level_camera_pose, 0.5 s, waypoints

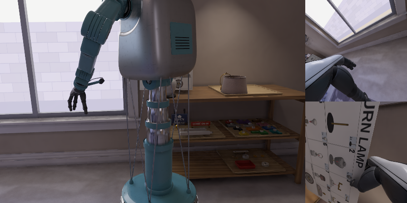R 101 52 1919, 80 58 -15, 0 25 97, 0, tips 15 40 123, 22 52 125, 6 50 125. L -368 293 1137, 0 100 0, 75 0 -66, 96, tips 15 12 123, 21 -106 124, 4 -106 125. Base. Camera 1097, 0 22 98, 100 2 0
R525513730580558485500525597000t500500500i500500500m500500500 L408573534500600500575500434096t500500500i500500500m500500500 B500500500

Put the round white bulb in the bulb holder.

R530518730578558479507526596000t500533482i497483491m498483489 L408573534500600500574500433096
